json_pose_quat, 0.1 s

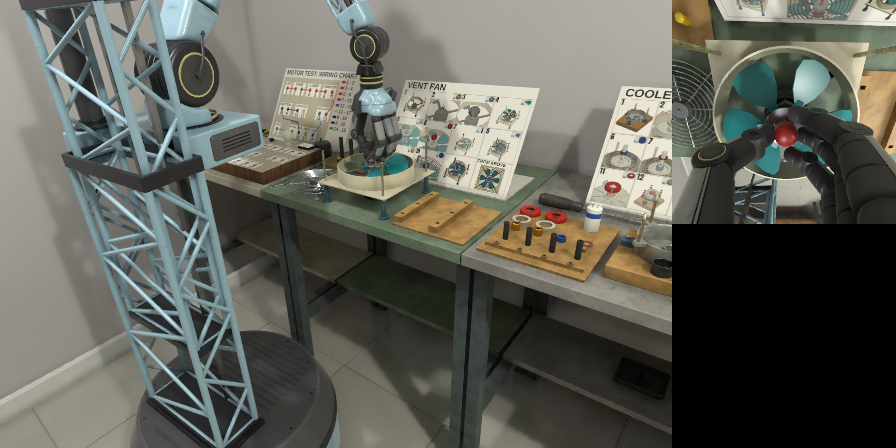R 452 -243 930, 0 0 -100, -11 -99 0, 25, tips 0 -23 175, 30 13 175, 0 26 178, -30 11 175. Camera -541 -923 1322, 68 58 -45, 61 -79 -8
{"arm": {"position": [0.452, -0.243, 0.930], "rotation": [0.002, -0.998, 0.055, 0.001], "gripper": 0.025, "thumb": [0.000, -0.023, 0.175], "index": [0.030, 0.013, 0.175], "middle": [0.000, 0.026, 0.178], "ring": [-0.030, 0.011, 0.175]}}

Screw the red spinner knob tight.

{"arm": {"position": [0.451, -0.244, 0.930], "rotation": [0.004, -0.958, 0.287, 0.005], "gripper": 0.011, "thumb": [0.000, -0.010, 0.171], "index": [0.030, 0.015, 0.176], "middle": [0.000, 0.012, 0.175], "ring": [-0.030, 0.013, 0.175]}}
